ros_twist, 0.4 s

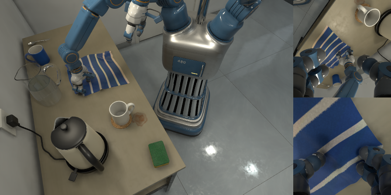R 504 -489 823, 0 0 -100, 100 2 0, 48, tips 0 -36 116, 15 35 117, -15 35 117. L 423 -208 1146, 20 -24 -95, 98 3 20, 46, tips 0 35 116, 16 -34 117, -15 -33 118. Camera 951 52 1584, -51 -22 -83, -33 94 -4

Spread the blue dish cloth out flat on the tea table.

right_twist: {linear: {x: 0.000, y: 0.000, z: -0.003}, angular: {x: 0.00, y: 0.00, z: 0.00}}
right_gripper: {position: 0.039}
right_thumb: {thumb_x: 0.000, thumb_y: 0.013, thumb_z: 0.001}
right_index: {index_x: 0.000, index_y: -0.014, index_z: 0.001}
right_middle: {middle_x: 0.000, middle_y: -0.012, middle_z: 0.000}
left_twist: {linear: {x: 0.000, y: 0.000, z: 0.000}, angular: {x: 0.00, y: 0.00, z: 0.00}}
left_gripper: {position: 0.045}
left_thumb: {thumb_x: 0.000, thumb_y: 0.000, thumb_z: 0.000}
left_index: {index_x: 0.000, index_y: 0.000, index_z: 0.000}
left_middle: {middle_x: 0.000, middle_y: 0.000, middle_z: 0.000}
